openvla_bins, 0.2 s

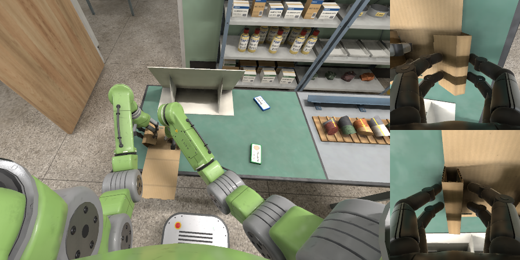R -80 42 813, 1 38 93, -100 -4 3, 42, tips 18 -29 147, 18 29 147, -18 29 147, -18 -29 147. L -219 15 796, 15 54 83, -99 3 16, 40, tips 18 28 147, 18 -28 147, -18 -28 146, -18 28 147. Base. Head 4 58. Camera 1594, 0 -53 -85

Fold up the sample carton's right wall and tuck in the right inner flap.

128 127 127 128 128 128 106 128 128 128 128 128 128 128 128 128 128 128 128 131 129 129 130 116 135 78 128 129 127 128 128 128 128 128 128 128 128 128 128 128 128 128 128
